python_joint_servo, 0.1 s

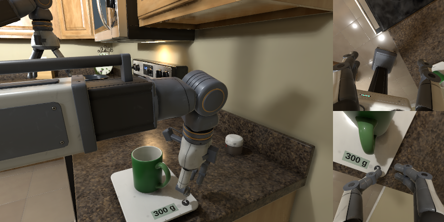R joints 47 93 66 13 -87 -32, 436 -506 59, 23 9 -97, 94 -27 20, 27, tips 0 -23 144, 12 21 146, -12 21 146. L joints -12 114 186 0 -114 115, 594 54 275, 0 0 -100, 22 -97 0, 126, tips 0 75 145, 12 -74 147, -12 -74 147. Torso joints 680. Camera 42 -574 371, 90 30 -31, 32 -95 0
right.servo_j([0.823, 1.614, 0.066, 0.226, -1.521, -0.559])
right.gripper.move(0.027)
right.move_thumb(0.000, -0.023, 0.144)
right.move_index(0.012, 0.021, 0.146)
right.move_middle(-0.012, 0.021, 0.146)
left.servo_j([-0.208, 1.986, 0.186, 0.001, -1.985, 2.005])
left.gripper.move(0.126)
left.move_thumb(0.000, 0.075, 0.145)
left.move_index(0.012, -0.074, 0.147)
left.move_middle(-0.012, -0.074, 0.147)
torso.move(0.680)

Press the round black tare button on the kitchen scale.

right.servo_j([0.824, 1.577, 0.064, 0.226, -1.484, -0.570])
right.gripper.move(0.033)
right.move_thumb(0.000, -0.026, 0.145)
right.move_index(0.012, 0.024, 0.146)
right.move_middle(-0.012, 0.024, 0.147)
